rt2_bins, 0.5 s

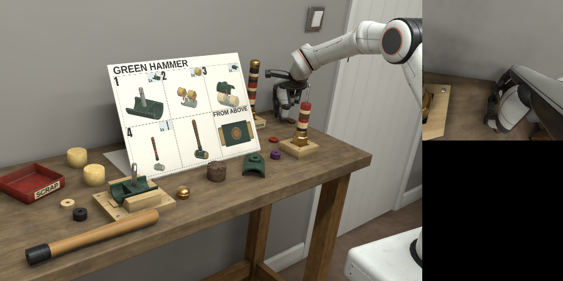R 854 -101 -3, 4 -2 -100, 93 -37 4, 13, tips 24 41 154, 25 87 156, 9 63 92, -14 59 82, -31 59 74. Base. Camera -366 848 561, 80 -44 -41, -45 -89 7

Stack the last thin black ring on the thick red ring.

0 129 129 136 128 128 128 255 128 128 128 128 128 128 128 128 128 128 128 128 128 128 128 128 128 128
